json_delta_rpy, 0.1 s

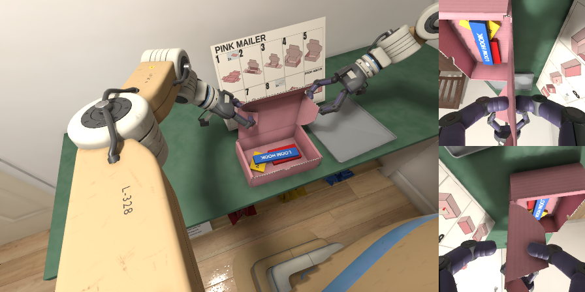R 484 -132 152, 9 73 -68, -98 20 8, 36, tips 0 -26 130, 0 26 131. L 498 59 159, -8 -74 -67, 100 -2 -9, 4, tips 0 10 129, 0 -10 129. Base. Camera 128 240 610, 55 -11 -83, -30 -95 -7

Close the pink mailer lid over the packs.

{"right": {"position": {"x": 0.0, "y": 6.7, "z": -0.2}, "rotation": {"roll": 0.3, "pitch": -0.1, "yaw": 3.4}, "grip": 0.29}, "left": {"grip": 0.00}}
